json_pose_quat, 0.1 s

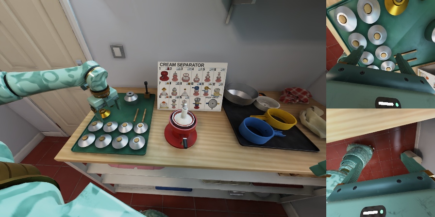R 400 -340 216, 0 0 -100, 37 -93 0, 110. L 395 420 123, 1 7 -100, 98 -19 0, 92. Base. Head 23 43. Camera 146 32 509, 67 28 -68, 39 -92 0
{"right": {"position": [0.400, -0.340, 0.216], "rotation": [0.000, -0.982, -0.187, 0.002], "gripper": 0.110}, "left": {"position": [0.395, 0.420, 0.123], "rotation": [0.022, -0.772, -0.635, -0.026], "gripper": 0.092}, "base": [0.000, 0.000, 0.000], "head": [0.396, 0.751]}

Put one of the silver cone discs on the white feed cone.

{"right": {"position": [0.400, -0.341, 0.216], "rotation": [-0.001, -0.982, -0.187, 0.002]}, "left": {"position": [0.372, 0.482, 0.099], "rotation": [0.005, -0.792, -0.611, -0.003]}}
